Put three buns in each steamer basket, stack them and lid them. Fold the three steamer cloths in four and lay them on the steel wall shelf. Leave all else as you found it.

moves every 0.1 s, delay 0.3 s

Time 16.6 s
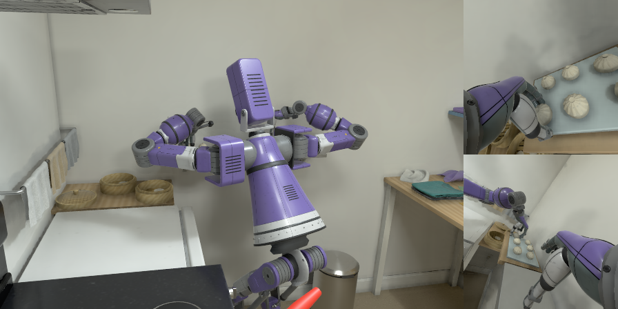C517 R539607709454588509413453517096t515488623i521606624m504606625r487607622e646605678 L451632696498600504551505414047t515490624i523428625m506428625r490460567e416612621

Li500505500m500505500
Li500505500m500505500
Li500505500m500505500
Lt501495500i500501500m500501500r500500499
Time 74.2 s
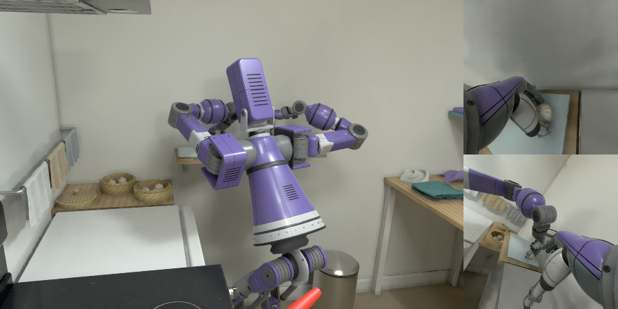C517 R539607709454588509413453517096t515488623i521606624m504606625r487607622e646605678 L486631721500600500577500436044t515483624i523423625m507424626r490460566e447580656

Lt500499500i501500500m500502499
Lt500494499i500501500m500503499r500500499
Lr500500497
Lt501493499i499502500
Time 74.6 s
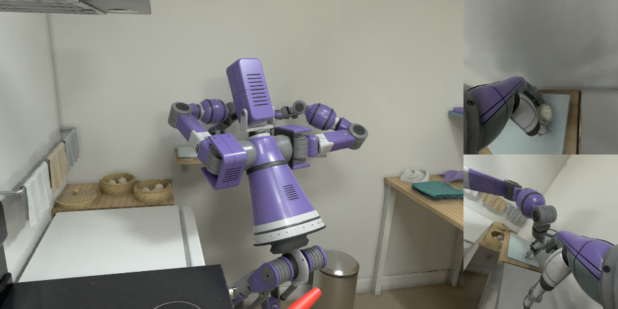C517 R539607709454588509413453517096t515488623i521606624m504606625r487607622e646605678 L486631721500600500577500436039t515482625i523429625m507429626r490460566e447580656

Li500503499m500504499r500500497
L500497500r500500497
L500491499t500495499r500499498
L499482498
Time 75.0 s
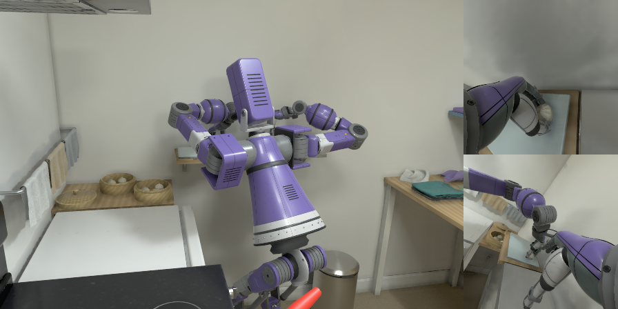C517 R539607709454588509413453517096t515488623i521606624m504606625r487607622e646605678 L486631721500600500577500436036t515480624i523428626m507429626r490460563e447580656

L498474497
L491472495500498500500
L478475491500495500500
L465484488500492501500
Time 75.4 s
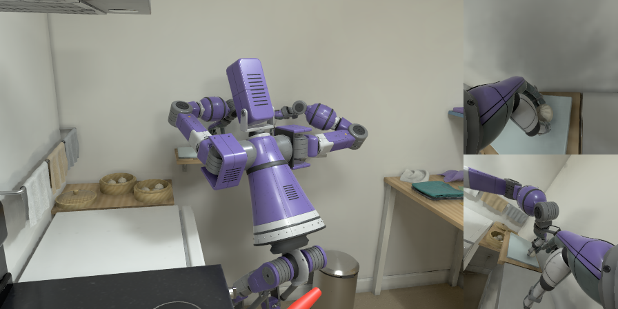C517 R539607709454588509413453517096t515488623i521606624m504606625r487607622e646605678 L486626721500600500577500436035t515480624i524429625m507430625r490459561e448579656

L457493487500491501500
L455499488500490501500
L453500489500490501500
L453499489500490502500
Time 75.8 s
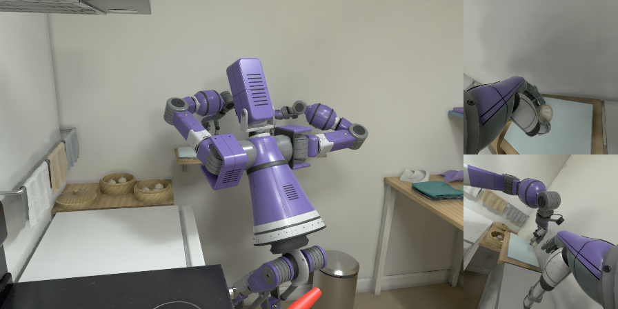C517 R539607709454588509413453517096t515488623i521606624m504606625r487607622e646605678 L476618717499600501582501442035t515479624i524429625m507430625r490459561e444575650

L454498489500490502500
L455499489501490502500
L454501489501490502500e484503478
L454502489500491501500
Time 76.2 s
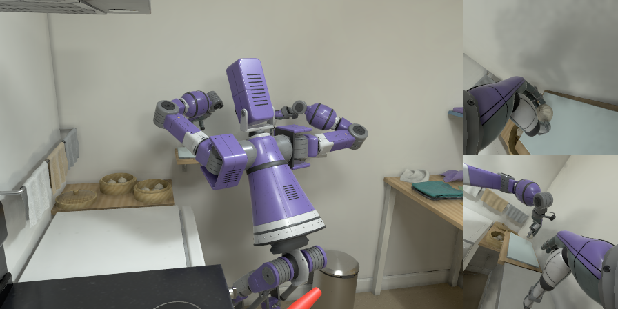C517 R539607709454588509413453517096t515488623i521606624m504606625r487607622e646605678 L457617711498600501589502454034t515479624i524429625m507430625r490459561e435576641

L457502490500491501500
L457501489500490501500
L457500489500490502500
L456499488501490502500
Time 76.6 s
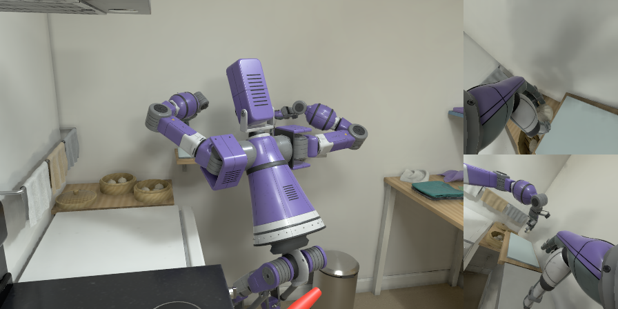C517 R539607709454588509413453517096t515488623i521606624m504606625r487607622e646605678 L438618706496600501594504467034t515479624i524430625m507430625r490459561e428578632

L456500488501490502500
L455500488501490501500
L454500488500490501500
L455503488500490502500
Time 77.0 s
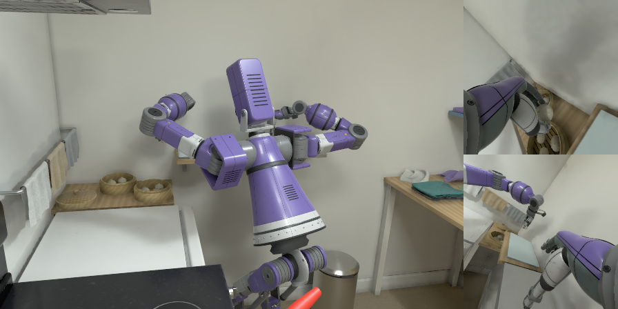C517 R539607709454588509413453517096t515488623i521606624m504606625r487607622e646605678 L420618701494600501598506481034t515479624i524430625m507430625r490459561e424581625

L456508489500489502500t499496499r500500499e496504492
L456514490500487501500
L459519491500486501500
L461524491500485501500
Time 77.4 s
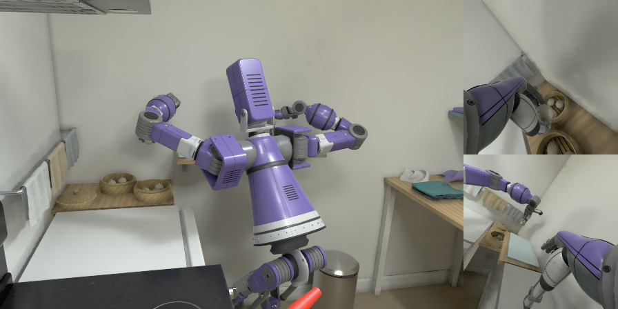C517 R539607709454588509413453517096t515488623i521606624m504606625r487607622e646605678 L402619695492600500600508495034t515479624i524430625m507430625r490459561e421583620

L462527491500485501500
L464529491501486501500
L469534492501487500500
L475539494500490500500
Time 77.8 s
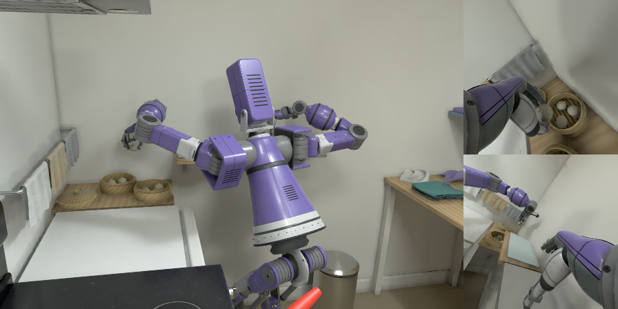C517 R539607709454588509413453517096t515488623i521606624m504606625r487607622e646606678 L385627690492600498598508516034t514479624i524430625m507430625r490459560e419587619

L484542498
L491545500
L496546499
L499543499
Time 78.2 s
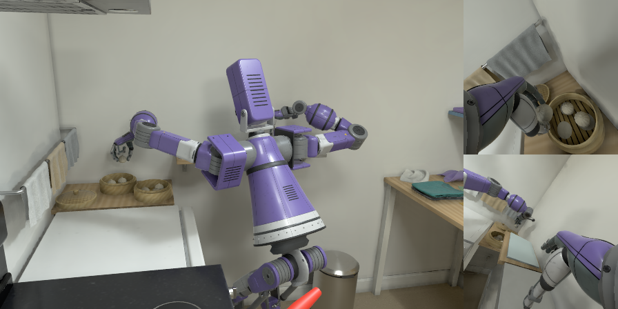C517 R539607709454588509413453517096t515488623i521606624m504606625r487607622e646606678 L373642687493600497595508531034t514479624i524430625m507430625r490459560e418594622

L500537499
L500528499
L500520499
L500513499
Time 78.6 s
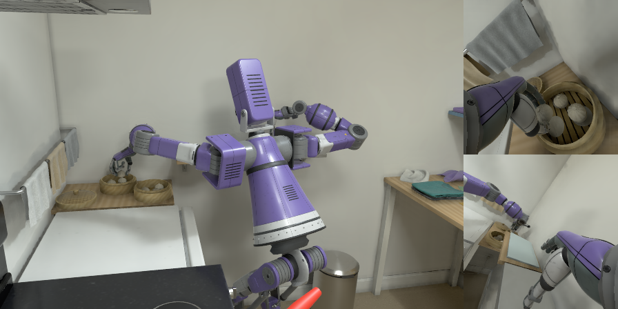C517 R539607709454588509413453517096t515488623i521606624m504606625r487607622e646606678 L371660687492600497595508531034t514479624i524430625m507430625r490459560e417602623

L500505500
hold
hold
L500501500t501496500
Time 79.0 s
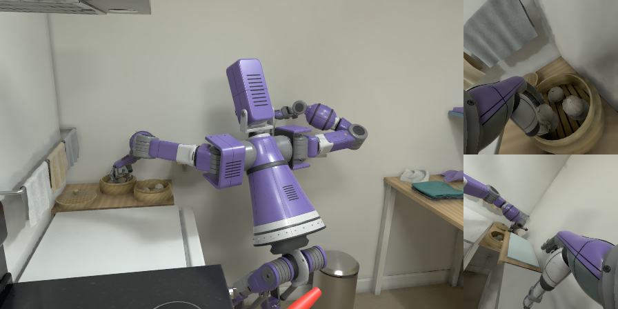C517 R539607709454588509413453517096t515488623i521606624m504606625r487607622e646606678 L371667686492600497595508531034t514479624i524430625m507430625r490459560e417606623

L500504500
L500506500
L500506500
L500506500
L500506500
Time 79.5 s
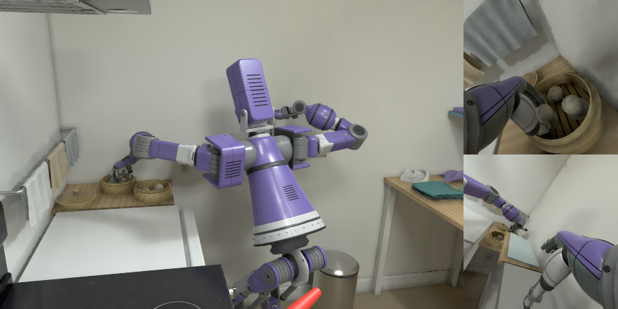C517 R539607709454588509413453517096t515488623i521606624m504606625r487607622e646606678 L371668686492600497595508531034t515479624i524430625m507430625r490459560e417606623

L500506500
L499506500
L500505500
L500502500
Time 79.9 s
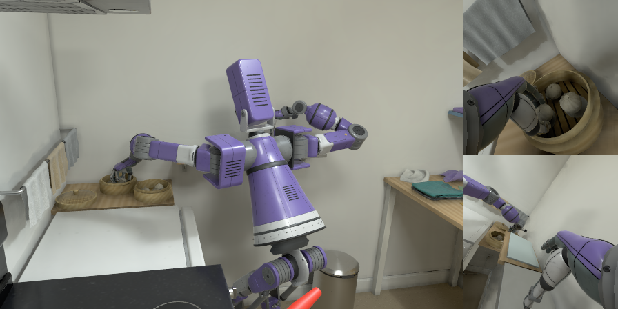C517 R539607709454588509413453517096t515488623i521606624m504606625r487607622e646606678 L371671686492600497595508531034t515479624i524430625m507430625r490459560e417608624

hold
hold
L500500500t500498500i500501500m500502500
Lt500499500i500500501m500501500
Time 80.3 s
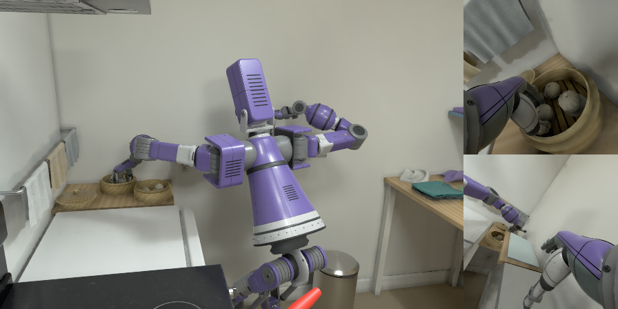C517 R539607709454588509413453517096t515488623i521606624m504606625r487607622e646606678 L371673686492600497595508531034t515479624i524430625m507430625r490459560e417608624

Lt500501500i500499500m500499500
Lt500502500i500498500m500498500
Lt500503500i500497500m500497500
Lt500503500i500497500m500497500
Li500497500m500495500r500500501
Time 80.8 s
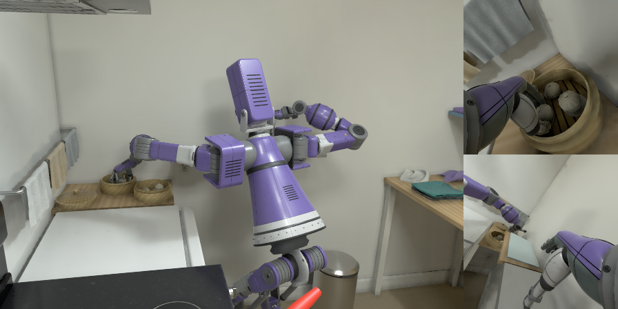C517 R539607709454588509413453517096t515488623i521606624m504606625r487607622e646606678 L371673686492600497595508531035t515480624i524429625m507429626r490459560e417608624

Lr500501504
Li500498500r500501505
hold
Lr500500502
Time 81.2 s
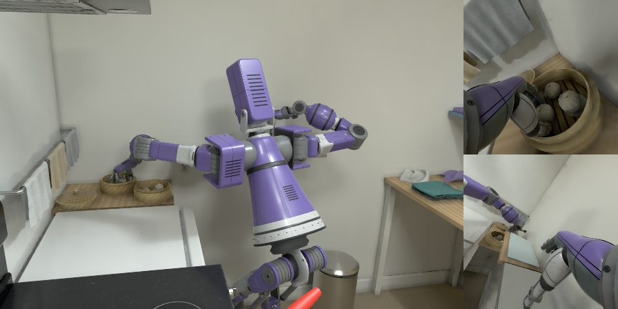C517 R539607709454588509413453517096t515488623i521606624m504606625r487607622e646606678 L371673686492600497595508531042t515482624i524426625m507426626r490459560e417608624

Lr500500501
Lr500500501
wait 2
L500496500
L500492500
L500487500
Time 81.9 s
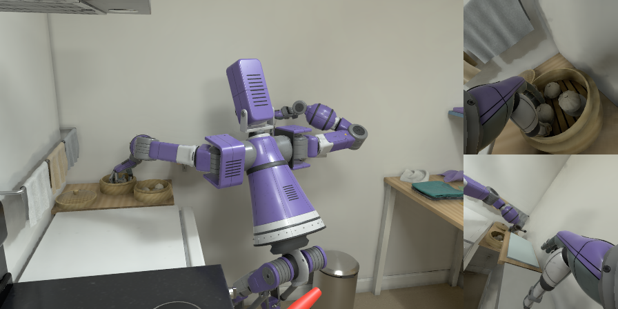C517 R539607709454588509413453517096t515488623i521606624m504606625r487607622e646606678 L371673686492600497595508531044t515483624i524424625m507423626r490460566e417608624

L500484499
L500479500e500488498
L502476501t500499500m500501499e501486498
L508479504500504502500i500501500
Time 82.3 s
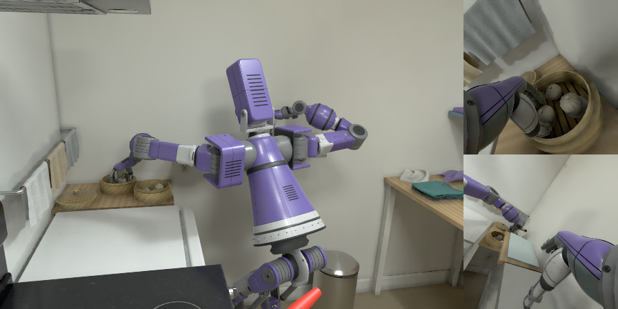C517 R539607709454588509413453517096t515488623i521606624m504606625r487607622e646606678 L371670686492600497595508531044t515483624i524424625m507423626r490460566e417607624

L514485506500508504500t500497500i500502500m500503500
L519494508499511505500t500496500m500502500
L522497509499512506500t500498500
L523500510499513507500t500499500
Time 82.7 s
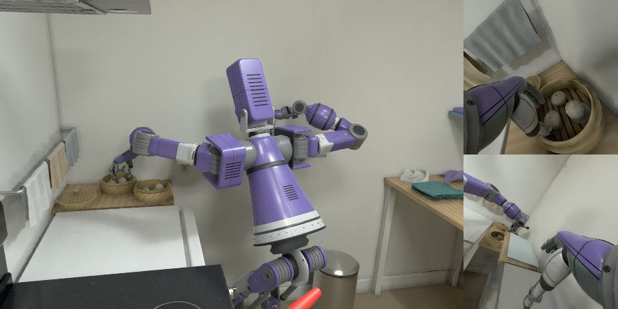C517 R539607709454588509413453517096t515488623i521606624m504606625r487607622e646605678 L372660687491600498595509529043t515482624i524424625m507424625r490460566e417602622

L523501510499513506500t500496500i499502500m500502500r500500498
L518504508499510504500t500501500i499500500m499500500r500500501
L513507505500506503500t500496500i500502500m500502500r500500499
L507509503500503501500t500499500r500500501
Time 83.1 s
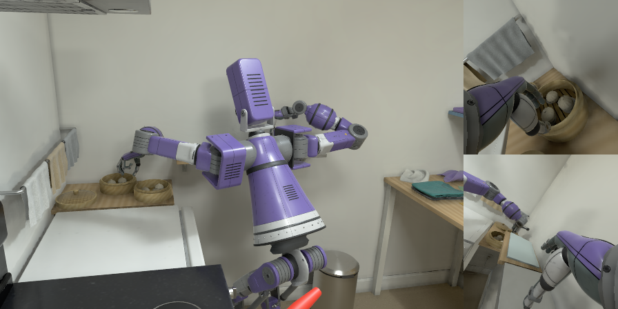C517 R539607709454588509413453517096t515488623i521606624m504606625r487607622e646605678 L380659691482598498598518513039t515480624i524426625m507426625r490460566e417601620

L502508502t500497500i500501500m500501500
Lt500496499i500502500m500502500r500499498
L500502500t500501500i500501500m500501500r500500501
Lr500500501
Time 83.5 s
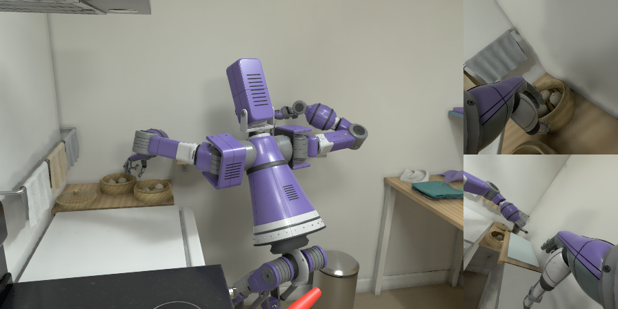C517 R539607709454588509413453517096t515488623i521606624m504606625r487607622e646605678 L386661694477597499597523502034t515477624i524428625m507428625r490460565e417602621

Lm500499500
hold
L500503500
L499506500
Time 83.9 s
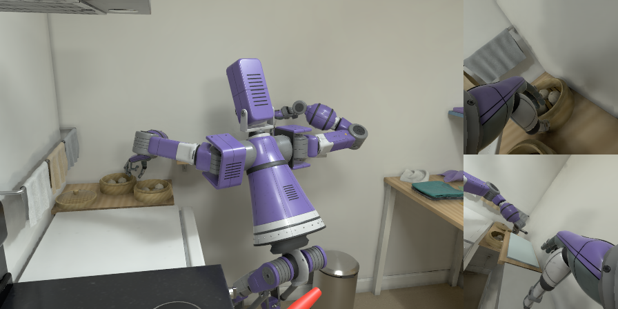C517 R539607709454588509413453517096t515488623i521606624m504606625r487607622e646605678 L386662694478597500597522502032t515476624i524429625m506429625r490460566e417602621

L499511500
L500514500
L501516500
L500515500
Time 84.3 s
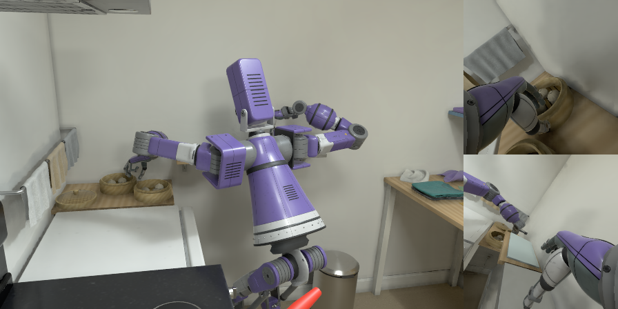C517 R539607709454588509413453517096t515488623i521606624m504606625r487607622e646605678 L386664694478597500597522502034t515477624i524429625m506428625r490460566e417603621

L500513500
L500509500
L500505500
hold
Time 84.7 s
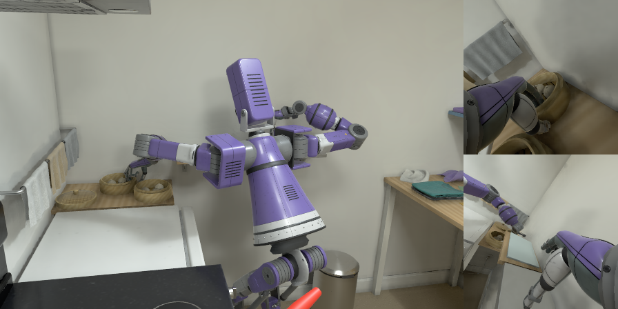C517 R539607709454588509413453517096t515488623i521606624m504606625r487607622e646605678 L386670694478597499597522502034t515477624i524429625m506428625r490460566e417605622

hold
Lt500497500i500502500m500502500
Lt500495500i500504500m500504500
Li500504500m500504500
Lt500496500i500504500m500504500
Lt500496500i500504500m500504500
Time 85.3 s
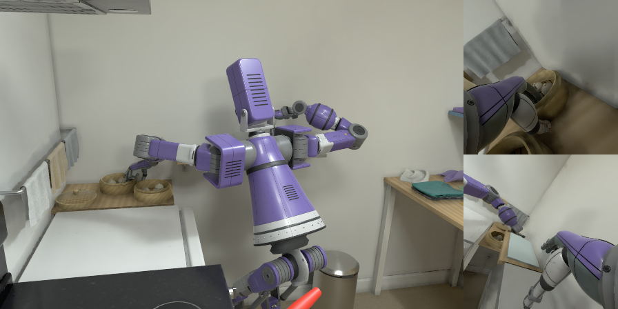C517 R539607709454588509413453517096t515488623i521606624m504606625r487607622e646605678 L386672694478597500597522502033t515477624i524429625m506429625r490460566e417607623

Lt500496500i500504500m500504500
Lt500496500i500504500m500504500
Lt500496500i500504500m500504500
Lt500496500i500504500m500504500
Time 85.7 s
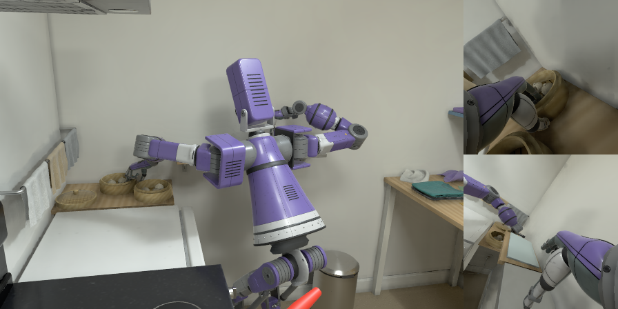C517 R539607709454588509413453517096t515488623i521606624m504606625r487607622e646605678 L386672694478597500597522502022t515471624i524434625m506434625r490460566e417606623

Lt500496500i500504500m500504500
Lt500496500i500505500m499500500
Lt500496500i500499500m500499500
Lt501490497i499505498m500506498r500500499
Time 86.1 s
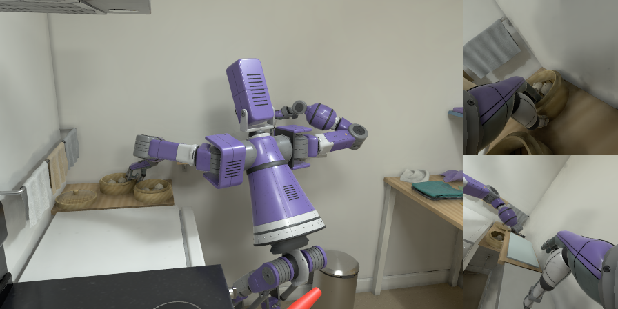C517 R539607709454588509413453517096t515488623i521606624m504606625r487607622e646605678 L386672694478597500597522502013t515466624i524439625m506439625r490460566e417606623

Lt502479491i498511495m500512495r500500497
Lt503470485i497517493m499516492
Lr500500497
Li497516494m499515493r500500497
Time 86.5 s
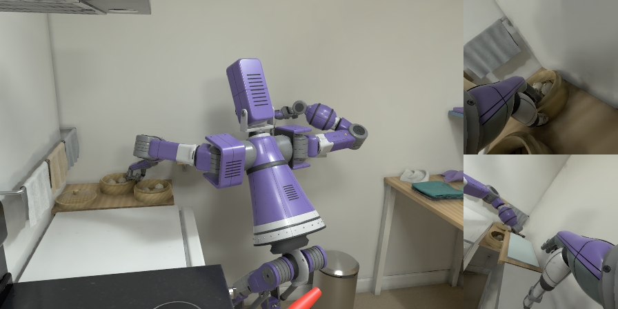C517 R539607709454588509413453517096t515488623i521606624m504606625r487607622e646605678 L386672694478597500597522502008t516463624i524440625m507440625r490460566e417606623

Lt504472486
Lr500500497
hold
L500497500r500499497
L500494500
L501490499
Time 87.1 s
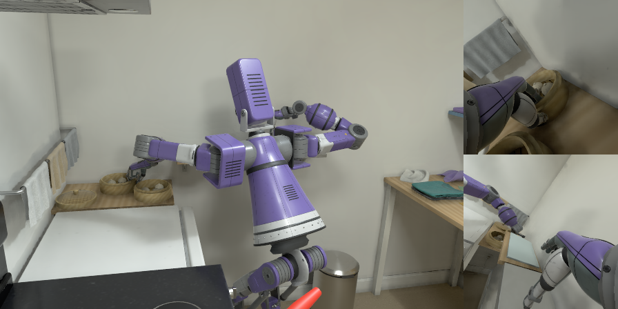C517 R539607709454588509413453517096t515488623i521606624m504606625r487607622e646605678 L386672694478597499597522502006t516462624i524441625m508441625r490460560e417607623

L501487498r500499498
L500482499
L499479500i496517493m497516492r500499499
L499479500
